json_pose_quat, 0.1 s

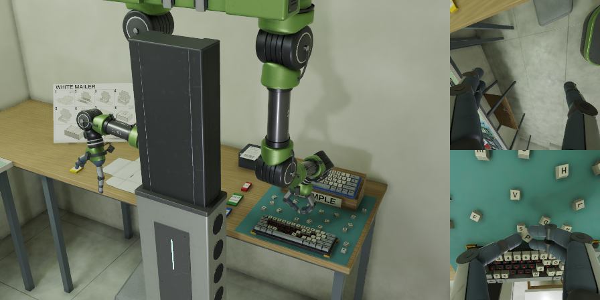R 386 -202 845, 1 -3 -100, 8 -100 3, 9, tips 0 -13 129, 12 13 130, -12 13 131. L 46 524 976, -4 36 -93, -27 -90 -33, 126, tips 0 75 145, 12 -74 147, -12 -74 147. Base. Camera -1126 -686 1933, 78 42 -47, 47 -88 0
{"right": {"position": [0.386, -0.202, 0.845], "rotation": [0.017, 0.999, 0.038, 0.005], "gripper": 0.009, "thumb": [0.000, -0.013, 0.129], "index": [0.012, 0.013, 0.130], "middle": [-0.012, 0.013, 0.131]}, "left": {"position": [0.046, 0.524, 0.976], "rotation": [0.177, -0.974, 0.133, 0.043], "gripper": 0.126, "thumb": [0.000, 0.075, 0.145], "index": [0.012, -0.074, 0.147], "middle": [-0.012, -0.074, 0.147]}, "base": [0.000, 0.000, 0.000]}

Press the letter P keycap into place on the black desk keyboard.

{"right": {"position": [0.347, -0.240, 0.844], "rotation": [0.025, 0.980, 0.198, 0.007], "gripper": 0.000, "thumb": [0.000, -0.011, 0.128], "index": [0.012, 0.010, 0.129], "middle": [-0.012, 0.010, 0.129]}}
